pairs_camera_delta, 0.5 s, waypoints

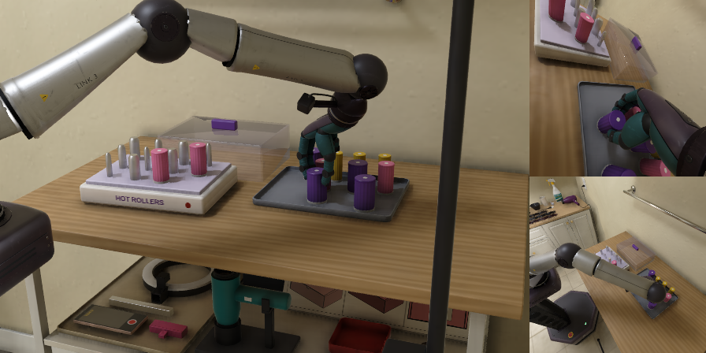R 102 -2 1279, 2 94 33, -50 -28 82, 31, tips 15 24 124, 24 71 125, 7 69 125, -10 40 58, -21 41 53. Base. Camera 488, -2 -94 -34

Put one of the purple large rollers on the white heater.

position x=-11 y=-56 z=-20 grip=-15 thumb thumb_x=+1 thumb_y=+12 thumb_z=-3 index index_x=-1 index_y=-6 index_z=-1 middle middle_x=+0 middle_y=-6 middle_z=-1 ring ring_x=-1 ring_y=+2 ring_z=-2 little little_x=+0 little_y=+1 little_z=-2 | base forward=+0 left=+0 turn_left=+0.0
